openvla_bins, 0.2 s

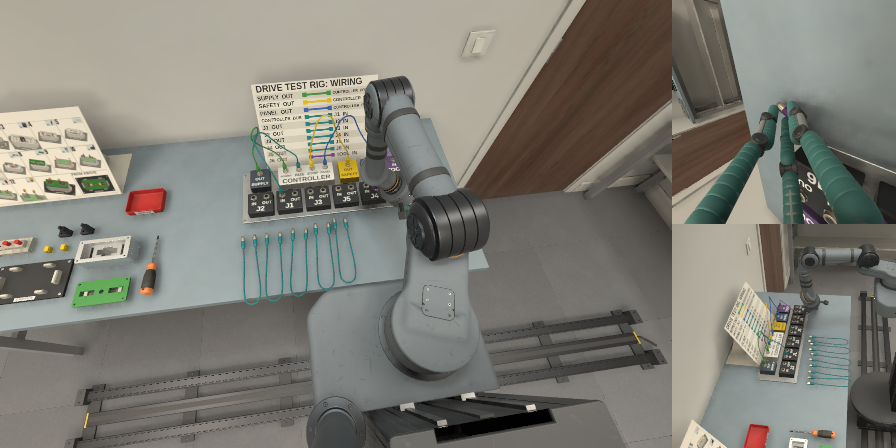R 302 -49 1028, 66 34 67, -54 84 11, 17. Base. Head -8 62. Camera 907, 0 -47 -88

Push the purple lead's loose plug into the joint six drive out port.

126 122 113 131 117 137 0 128 128 128 128 128
